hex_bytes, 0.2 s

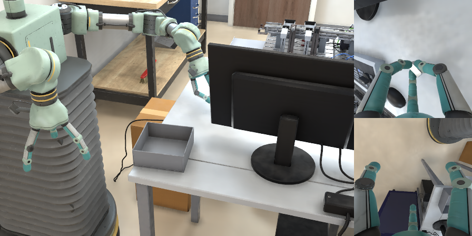R -314 634 866, 0 100 1, 68 -1 74, 142, tips 0 -82 147, 71 41 147, -71 41 147. L 117 737 1314, 38 84 -39, -92 28 -29, 10, tips 0 12 146, 9 -6 144, -14 -9 146. Camera 1622, -1 53 85, 100 1 0

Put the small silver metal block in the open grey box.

8008008008008008000008008008008008008008008008008C187B7437F280B81CFF3800800800800800800800800800
